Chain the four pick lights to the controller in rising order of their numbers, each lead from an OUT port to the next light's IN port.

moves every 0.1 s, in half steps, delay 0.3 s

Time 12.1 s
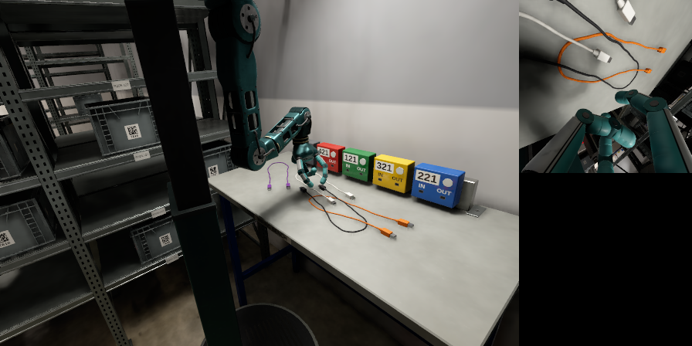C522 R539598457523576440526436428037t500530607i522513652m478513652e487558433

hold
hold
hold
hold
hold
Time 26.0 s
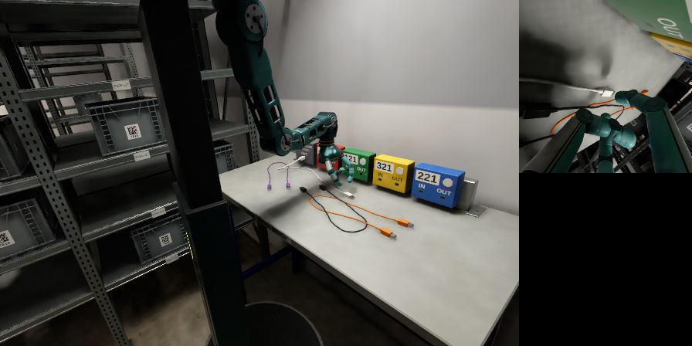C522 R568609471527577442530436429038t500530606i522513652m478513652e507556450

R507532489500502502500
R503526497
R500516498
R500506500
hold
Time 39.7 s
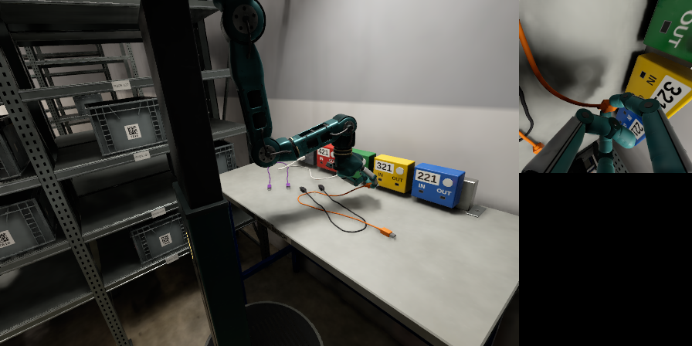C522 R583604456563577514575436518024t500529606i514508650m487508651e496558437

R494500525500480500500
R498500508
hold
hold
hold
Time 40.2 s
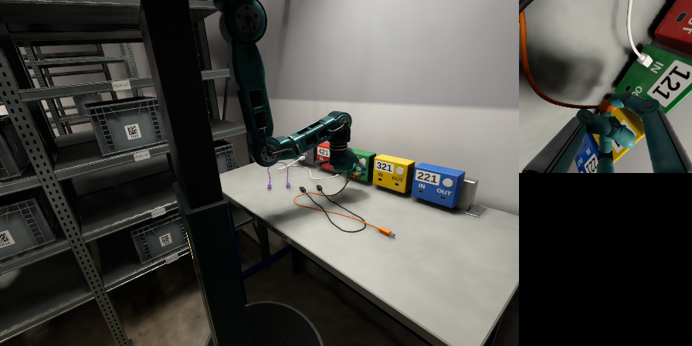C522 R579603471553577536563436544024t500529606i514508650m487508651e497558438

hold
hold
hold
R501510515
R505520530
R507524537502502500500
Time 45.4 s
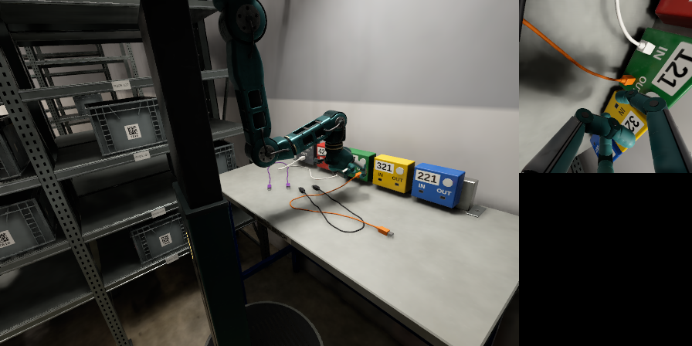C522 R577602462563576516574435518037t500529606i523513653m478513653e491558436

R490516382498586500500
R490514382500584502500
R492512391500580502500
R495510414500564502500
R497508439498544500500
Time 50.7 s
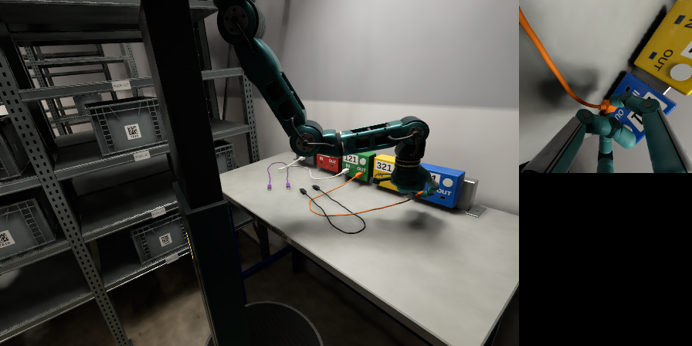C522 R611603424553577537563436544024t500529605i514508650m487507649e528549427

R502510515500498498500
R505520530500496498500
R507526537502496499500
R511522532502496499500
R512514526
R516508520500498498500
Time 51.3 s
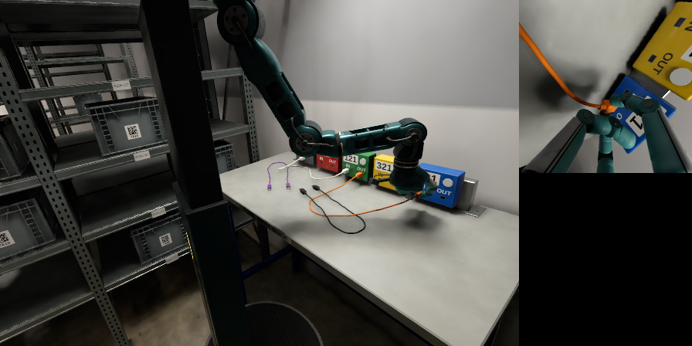C522 R611605427553576538562435544023t500529605i514508650m487507649e528550428

R515504516
R516502512
R514500510
R514500510
R511498507
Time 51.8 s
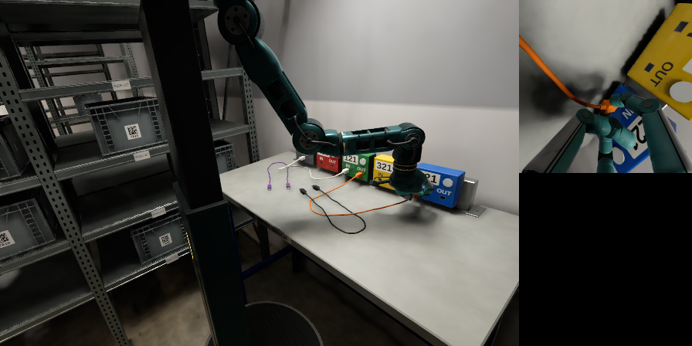C522 R615608434553575540560434545024t500529605i514508650m487507649e531548430

hold
hold
hold
hold
hold
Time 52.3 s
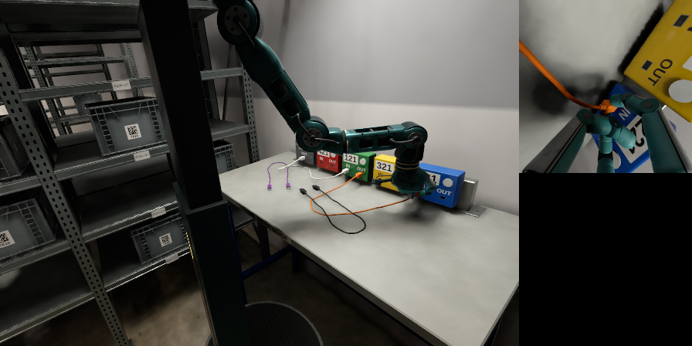C522 R617608435553575540560434545023t500529605i514508650m487507649e532547430

R514500510
R523500516
R526500519
R528500519t500500501i488493494m510494494
R527500517
hold
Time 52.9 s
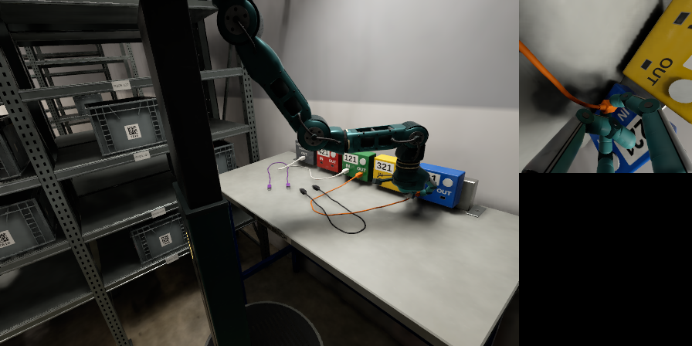C522 R618608436552575540561434545023t500529605i514508650m488507648e535546430

R516498510t500500498
R507498504t500500497
R499498498
R493498494
hold
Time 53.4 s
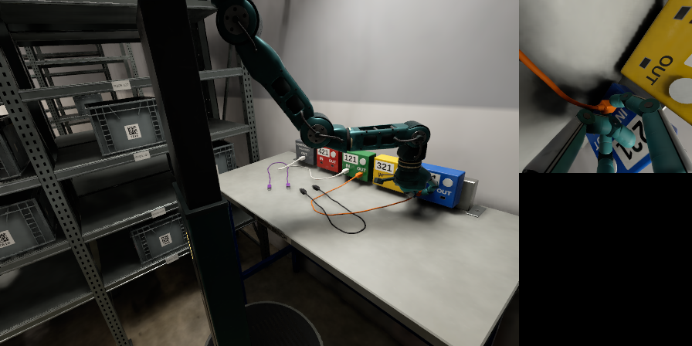C522 R619608437552575540561434545023t500529605i514508650m487507648e535546430

R495500497
hold
hold
Rt500500503i505503499m495503499
Ri507504499m493504499
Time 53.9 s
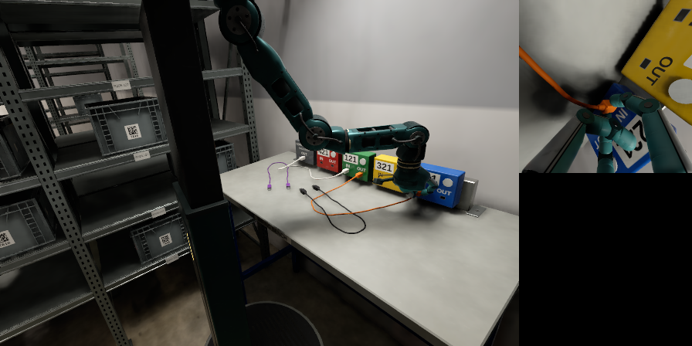C522 R619608436553575540560434545024t500529603i514508650m487508649e534547430

Rt500500499i507504498m493504498
Rt500500498i509505500m491505500
Ri504502502m495503503
Ri501500503m499500503
Rt500500501m502499503
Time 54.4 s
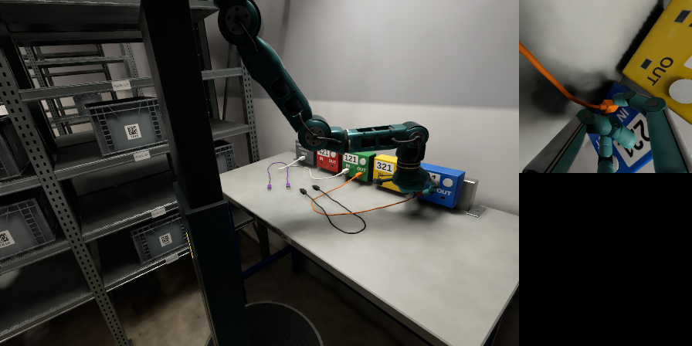C522 R618608436553575540560434545034t500529604i520512649m480511647e533547430

Rm502499502
Rt500500502i499499501
Rt500500502m500500501
hold
hold
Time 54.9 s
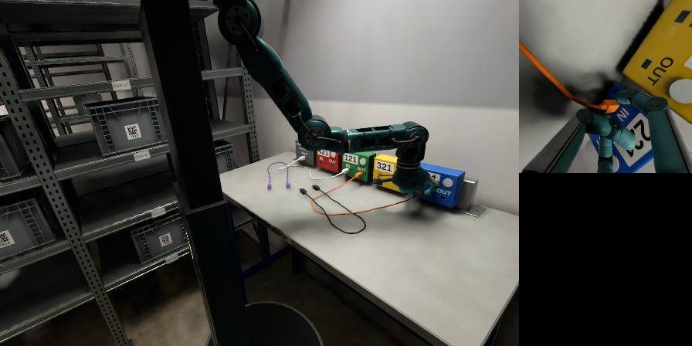C522 R618608436553575540560434545037t500529605i523513652m478513651e533547430

R484484490
R465468483500498500500
R442466492500486500500
R425474512500470500500
R410490537500454500500
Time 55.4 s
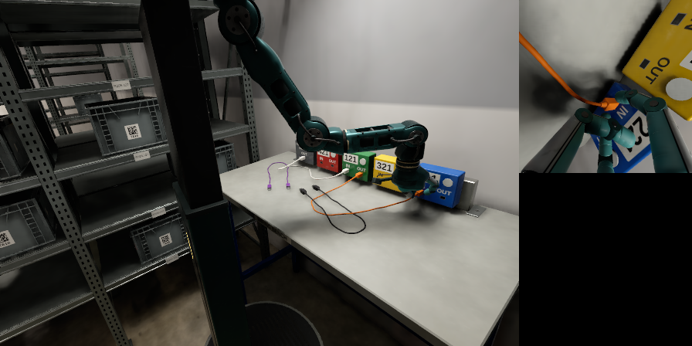C522 R615605434553575540560434545037t500529606i522513653m478513652e530549430

R405504561500442502500
R404512573500436502500
R405512575500436500500
R403514575500436500500
R403514575500436500500
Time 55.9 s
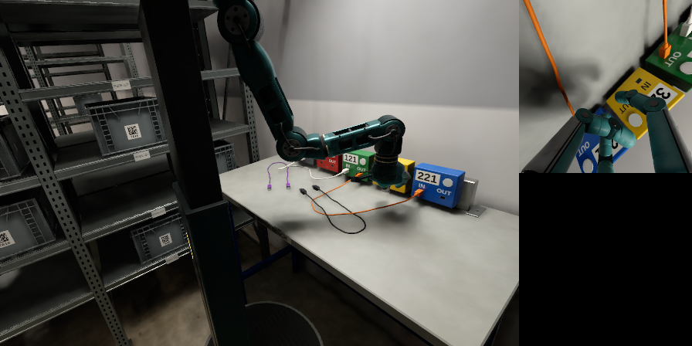C522 R595603443535576555541435564037t500529606i522513653m478513652e518554432

R406512573500434500500
R406512573500436500500
R407512574500438500500
R413512569500442500500
R431508553500454500500
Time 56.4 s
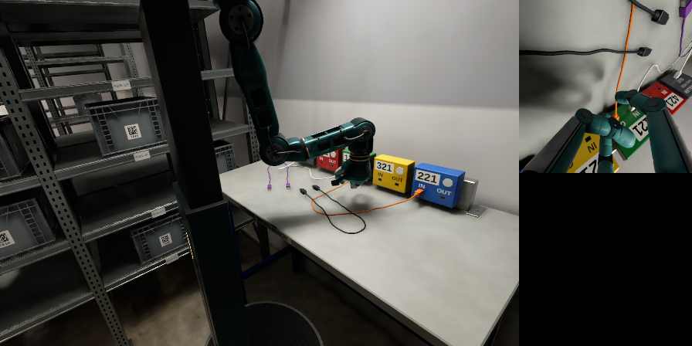C522 R566606464496576564494436576037t500529606i522513653m478513652e502558437

R452506537500468500500
R477502519500484500500
R492500506
R500500500
hold
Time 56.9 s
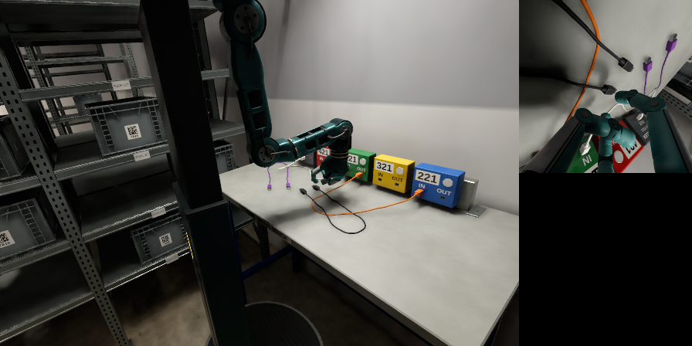C522 R549608476474577558468436570037t500529606i522513653m478513652e496558437

R500502502
R495512511502504500500
R489526520502508500500
R487534519500510500500
R490534516500508500500
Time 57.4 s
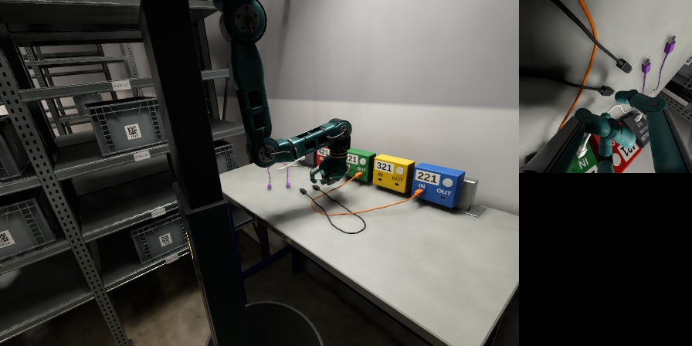C522 R549609477474577559468436570037t500529606i522513653m478513652e495558437

R493530511
R497524505500502500500
R500514502
R500504500
hold
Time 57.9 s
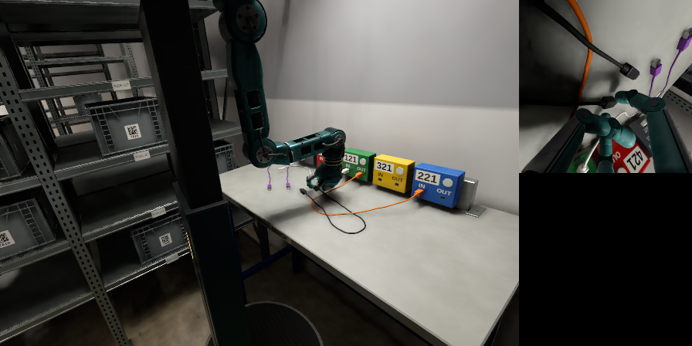C522 R547617481477577560472436571037t500529606i522513653m478513652e493558437

hold
Ri492495500m508495500
Ri486492494m513492495
Ri485491492m515491492
Ri485491491m515491491
Ri485492491m515492491
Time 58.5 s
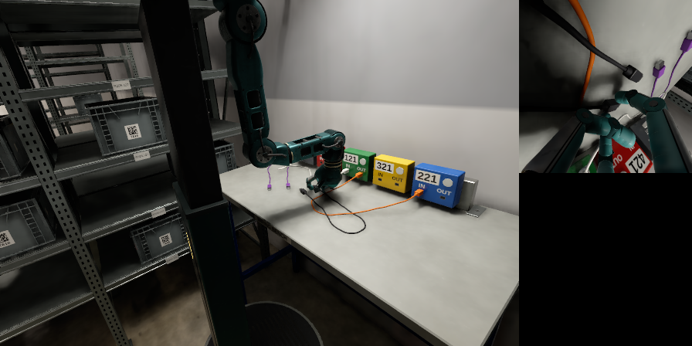C522 R547618481477577560472436571031t500529606i519511653m481511652e493558437

Rm515492491
hold
hold
Rt500500499
hold
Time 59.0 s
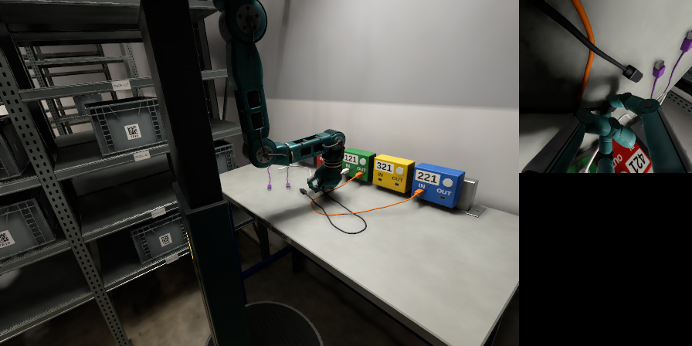C522 R547618481477577560472436571024t500529606i513508650m486508649e493558437

hold
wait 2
R505472495500502500500
R514444487500506500500
R538440462500520500500
R563454435500534502500
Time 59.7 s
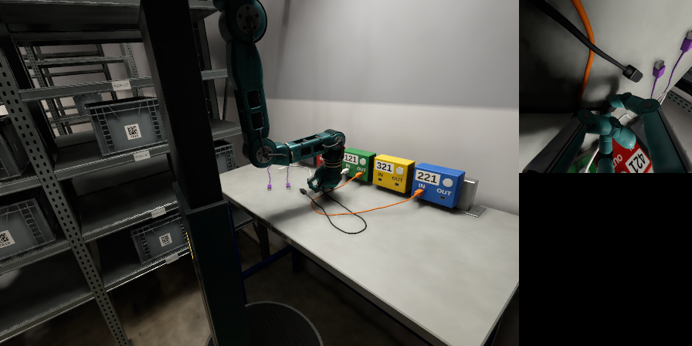C522 R547617481477577560472436572024t500529606i513508650m486508649e493558437

R582474417500544502500
R590488411500548500500
R591496407500550500500
R593494408500550500500
R593494408498550500500
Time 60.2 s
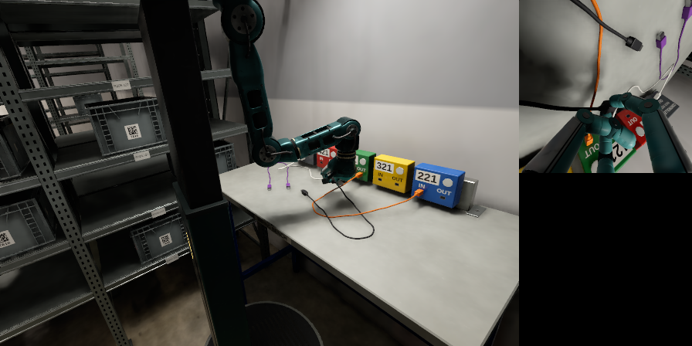C522 R564606465496576564496436576024t500529605i513508650m486508649e500558437

R593494410498550500500
R593494410498550500500
R593494410498550500500
R593494410498550500500
R591494409498552500500
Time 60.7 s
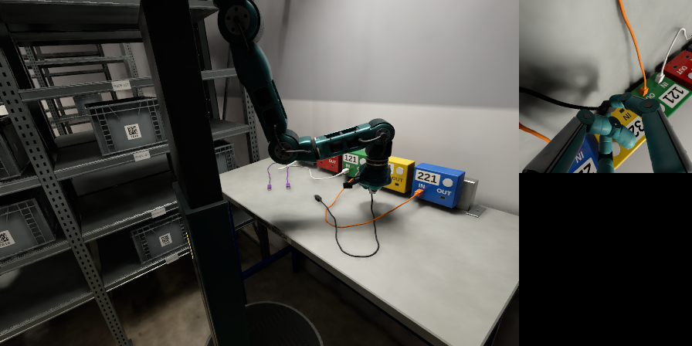C522 R589604441525576560529435570024t500529605i513508650m486508649e516555431

R590494411498550500500
R585494416498546500500
R568494434500538500500
R548496454500526500500
R524498477498514500500
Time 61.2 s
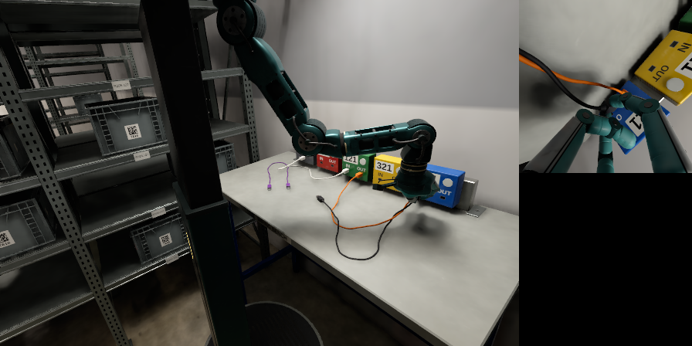C522 R613603417548576543557435551024t500529605i513508650m487508649e533546422

hold
hold
hold
R500500500
hold
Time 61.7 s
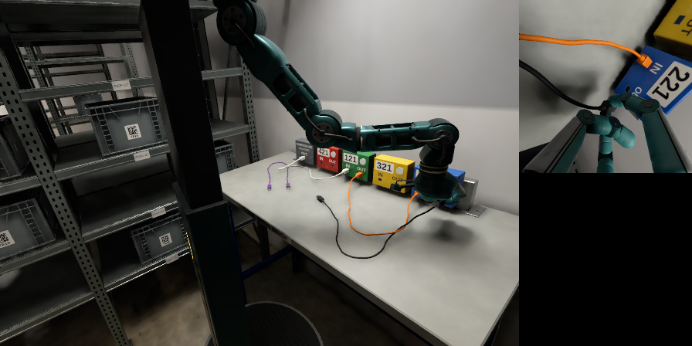C522 R620602411553576537562436544024t500529605i513508650m487508649e538542419

hold
hold
R502510517502502499500
R502522532503504497500
R505526536503504497500
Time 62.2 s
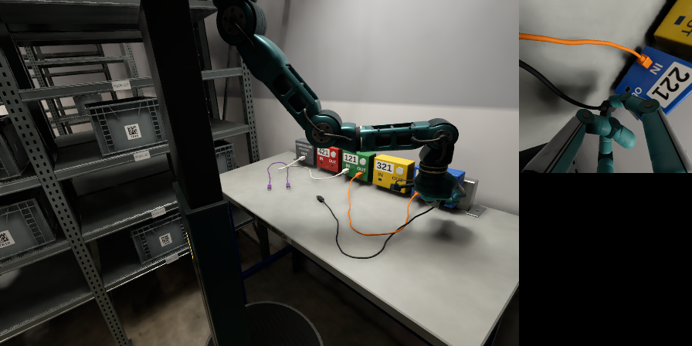C522 R620603411553576537562436544024t500529605i513508650m487508649e538542419

R509522531503502495500
R510516527501502496500
R511510521500502498500
R515504516
R516500512
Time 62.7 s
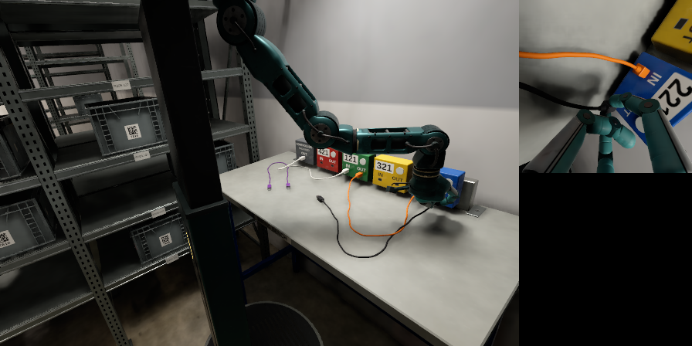C522 R622608419556574537561432541024t500529605i513508650m487508649e537543423

R516498510
R514498510
R509500506
hold
hold
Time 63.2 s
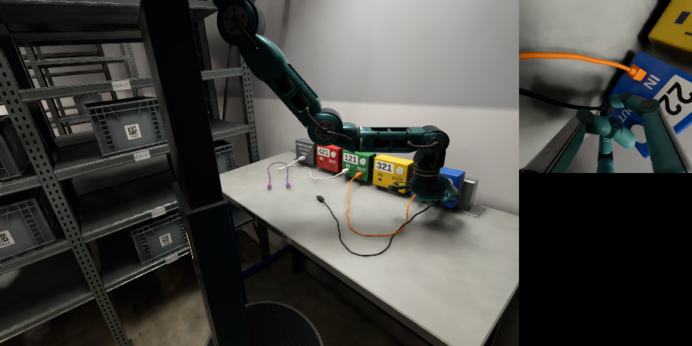C522 R625608422557574537562432541024t500529605i513508650m487508649e541541423

R514500510
R523500516
R529498517
R527498517t500500498
R527500517t500500499i489494494m511494494
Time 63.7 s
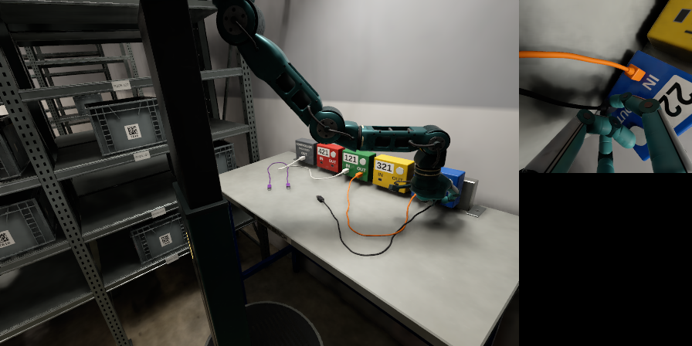C522 R627608423556574537562433541023t500529605i513508649m487508649e543540424

R521500514
R514498510t500500501
R507498504t500500502
R500498500
R493498496
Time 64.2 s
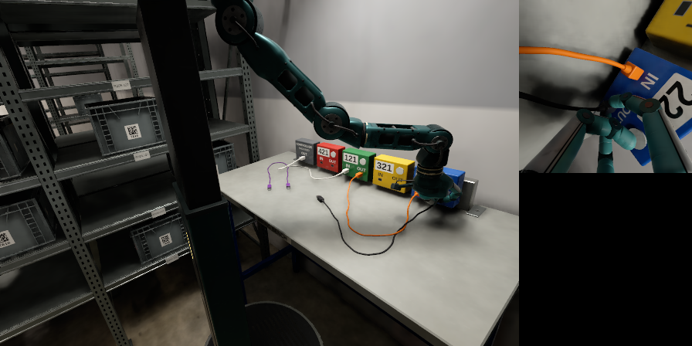C522 R628608424556574537562433540023t500529604i513508649m487508648e545538424

R493498496
hold
Rt500500498
hold
Ri505503499m495503499
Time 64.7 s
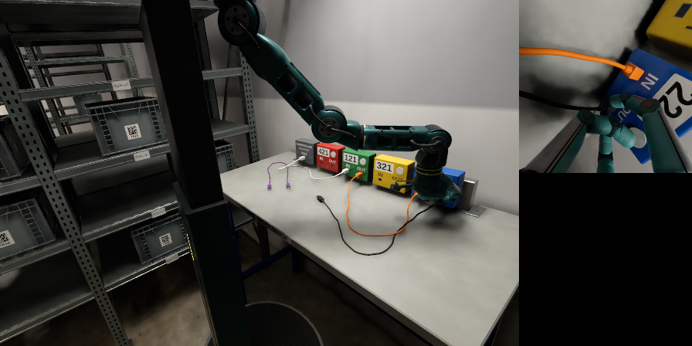C522 R627608423557574537561432541024t500529606i514508649m486508649e542540424

Ri507504499m493504499
Ri507504498m493504498
Rt500500501i509505499m491505499
Rt500500502i505503503m495503503
Ri501500503m500500503
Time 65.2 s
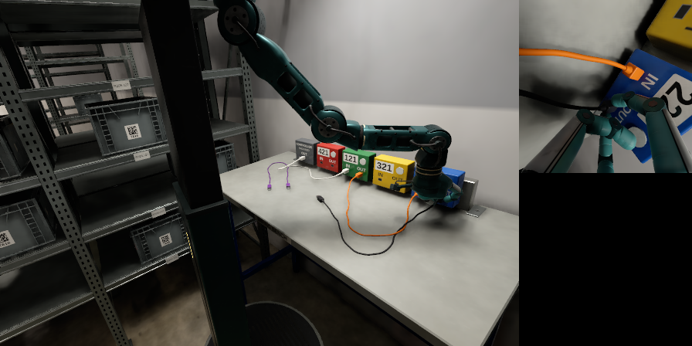C522 R627608423557574537561432541032t500529604i519511648m481511648e542540424

Ri498499503m503498503
Ri498499502m502499502
hold
Rm500500501
hold
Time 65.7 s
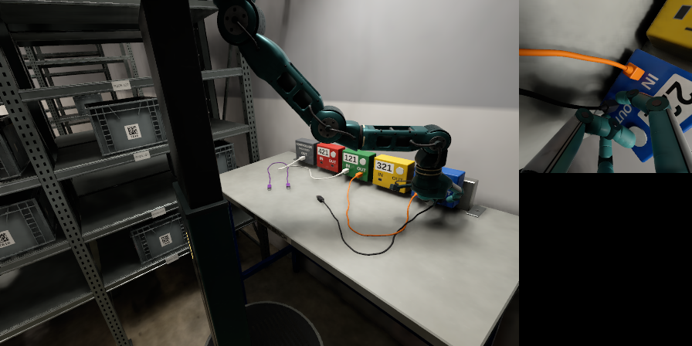C522 R627608423557574537561432541037t500529606i522513652m478513651e542540424

hold
hold
R486486490
R465470483500498500500
R441466489500490500500
R424472508500480500500
